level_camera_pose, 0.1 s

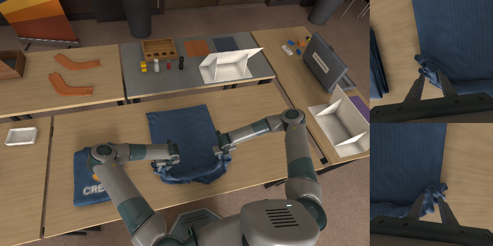R 335 1192 452, 21 98 5, 95 -21 23, 44. L -50 1190 358, -20 98 -5, 95 21 23, 44. Base. Camera 1253, 6 86 50, 100 -7 0
R584798363521598505595479523044 L488797339480598495595521523044 B500500500

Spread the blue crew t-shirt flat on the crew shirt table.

R583793363521598505595479523044 L489793340
